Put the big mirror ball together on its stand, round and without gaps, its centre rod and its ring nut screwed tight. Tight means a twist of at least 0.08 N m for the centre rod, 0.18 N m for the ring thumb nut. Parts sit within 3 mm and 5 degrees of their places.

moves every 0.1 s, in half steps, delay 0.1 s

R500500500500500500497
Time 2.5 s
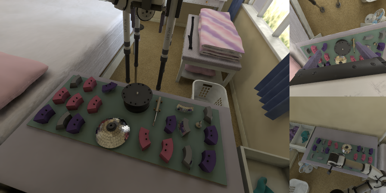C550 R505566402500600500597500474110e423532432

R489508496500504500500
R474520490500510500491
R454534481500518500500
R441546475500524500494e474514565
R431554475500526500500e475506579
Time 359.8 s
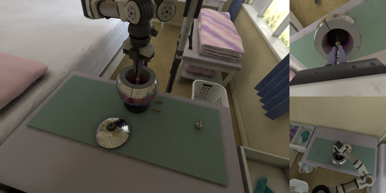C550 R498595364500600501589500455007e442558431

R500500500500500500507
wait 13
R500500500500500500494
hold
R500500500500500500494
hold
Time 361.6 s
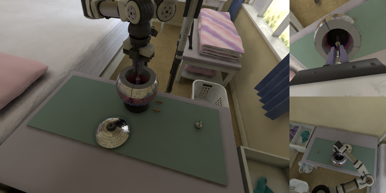C550 R498595364500600501589500455014e442558431

hold
R500500500500500500497
hold
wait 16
R500500500500508502500
R500500500500520502500
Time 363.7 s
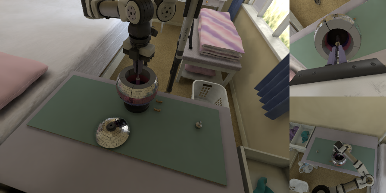C550 R498595364500600501589500455007e442558431

R500500500500530500500
R500500500500532500500
R500500500500532502500
R500500500500534502500
R500500500500534500500
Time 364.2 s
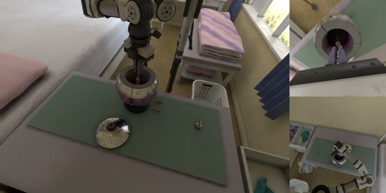C550 R498595364500600501577500436007e442557431

R500500500500534500500
R500500500500532502500
R500500500500532502500
R500500500500532502500
R500500500500534500500
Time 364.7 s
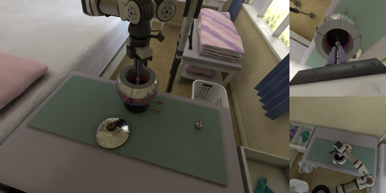C550 R498595364500600501555500416007e442555431

R500500500500534500500
R500500500502534502500
R500500500502532502500
R500500500500532502500
R500500500500532500500
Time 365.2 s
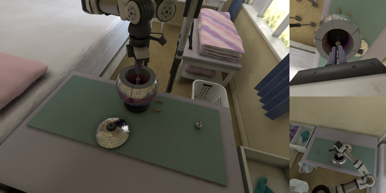C550 R498595364500600501528501404007e442553432

R500500500500534500500
R500500500502526502500
R500500500502514502500
hold
hold
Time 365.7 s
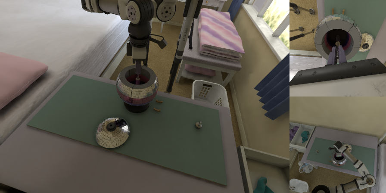C550 R498595364500600501505501400007e442551432

R500500500500504500500
R500500500500530500500
R500500500502558500500
R500500500502574502500
R500500500500578502500
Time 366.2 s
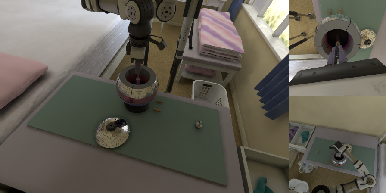C550 R498595364500600501486501401007e442550433

R500500500500578502500
R500500500502578500500
R500500500502578500500
R500500500500578502500
R500500500500578502500
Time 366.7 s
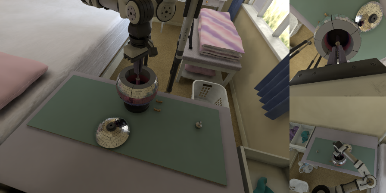C550 R498595364500600501427501432007e442544434

R500500500502576500500
R500500500502576500500
R500500500500578502500
R500500500500578502500
R500500500500578500500
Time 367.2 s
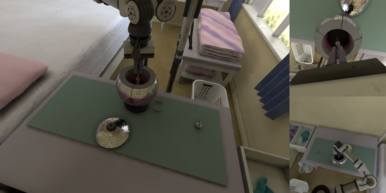C550 R498595364500600501400500493007e443538435

R500500500500578500500
R500500500500578502500
R500500500502578502500
R500500500500578502500
R500500500500578502500
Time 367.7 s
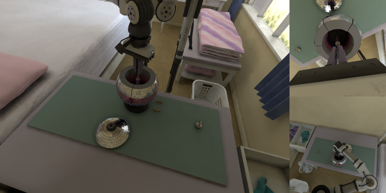C550 R498595364500600501418500557007e445532436

R500500500500578502500
R500500500500578502500
R500500500500576502500
R500500500502576502500
R500500500502578502500
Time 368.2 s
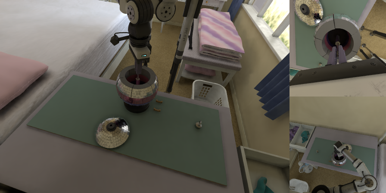C550 R498595364500600500472500596007e448524438

R500500500500500500500
hold
hold
hold
hold
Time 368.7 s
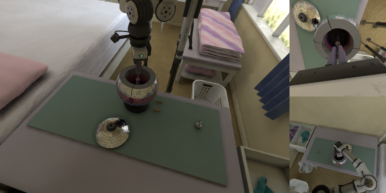C550 R498595364500600500485500599007e448522438

R500500500500500500507
hold
hold
hold
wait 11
Re485534496
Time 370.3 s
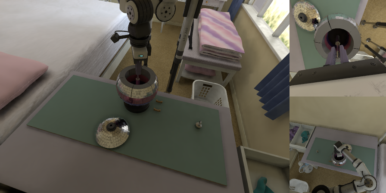C550 R498595364500600500485500599014e448522438

Re474568490
Re471588486
Re477586485
Re481588483
Re487588480
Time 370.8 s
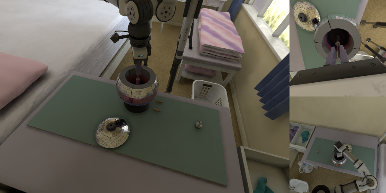C550 R498595364501600500485500599014e443537436

Re492588479
Re498586478
Re502584475
Re508586474
Re509568478
